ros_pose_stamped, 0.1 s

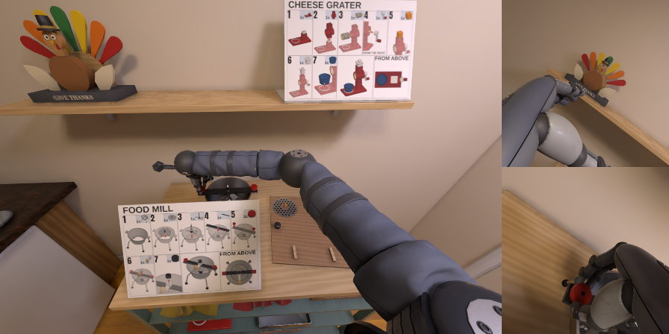R 678 -42 176, 0 1 -100, 93 -37 0, 22, tips 15 26 124, 24 62 126, 7 64 125, -10 41 57, -22 41 51. L 373 330 550, 59 -80 -10, -78 -53 -34, 96, tips 15 12 123, 21 -106 124, 4 -106 125, -13 -107 122, -28 -104 102. Base. Camera 132 -34 647, 75 -31 -58, -39 -92 0
right_pose: {position: {x: 0.6780, y: -0.0419, z: 0.1763}, orientation: {x: -0.828, y: -0.561, z: -0.002, w: 0.003}}
right_gripper: {position: 0.0216}
right_thumb: {thumb_x: 0.0149, thumb_y: 0.0261, thumb_z: 0.1241}
right_index: {index_x: 0.0242, index_y: 0.0618, index_z: 0.1257}
right_middle: {middle_x: 0.0065, middle_y: 0.0636, middle_z: 0.1246}
right_ring: {ring_x: -0.0096, ring_y: 0.0406, ring_z: 0.0570}
right_little: {little_x: -0.0216, little_y: 0.0410, little_z: 0.0514}
left_pose: {position: {x: 0.3732, y: 0.3296, z: 0.5501}, orientation: {x: 0.595, y: -0.443, z: 0.641, w: 0.195}}
left_gripper: {position: 0.0960}
left_thumb: {thumb_x: 0.0150, thumb_y: 0.0120, thumb_z: 0.1231}
left_index: {index_x: 0.0211, index_y: -0.1056, index_z: 0.1242}
left_middle: {middle_x: 0.0040, middle_y: -0.1062, middle_z: 0.1253}
left_ring: {ring_x: -0.0126, ring_y: -0.1069, ring_z: 0.1215}
left_little: {little_x: -0.0281, little_y: -0.1044, little_z: 0.1022}
base: {forward: 0.0000, left: 0.0000, turn_left: 0.000}

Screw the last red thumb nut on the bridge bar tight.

right_pose: {position: {x: 0.6772, y: -0.0414, z: 0.1761}, orientation: {x: -0.933, y: -0.360, z: 0.001, w: 0.000}}
right_gripper: {position: 0.0065}
right_thumb: {thumb_x: 0.0161, thumb_y: 0.0373, thumb_z: 0.1211}
right_index: {index_x: 0.0229, index_y: 0.0553, index_z: 0.1238}
right_middle: {middle_x: 0.0061, middle_y: 0.0581, middle_z: 0.1231}
right_ring: {ring_x: -0.0105, ring_y: 0.0414, ring_z: 0.0563}
right_little: {little_x: -0.0215, little_y: 0.0417, little_z: 0.0508}
left_pose: {position: {x: 0.3729, y: 0.3298, z: 0.5500}, orientation: {x: 0.595, y: -0.443, z: 0.641, w: 0.196}}
base: {forward: -0.0001, left: 0.0000, turn_left: 0.000}
